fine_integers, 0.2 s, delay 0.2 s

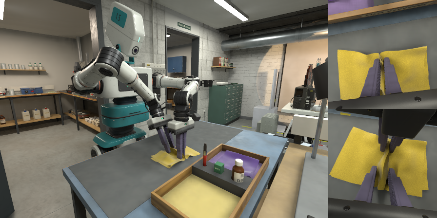R 424 -6 20, 49 -1 -87, -3 -100 -1, 26. L 491 -12 16, 0 0 -100, -3 -100 0, 9. Base. Camera 892 -532 364, -68 70 -20, 72 70 -1
42372,-605,2014,30397,-458,7885,2607,49118,-1185,1571,31384,-402,22,950,0,0,0

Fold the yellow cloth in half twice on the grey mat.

42399,-624,1955,30399,-452,7863,2616,49126,-1181,1477,31380,-397,25,2549,-8,-4,-1
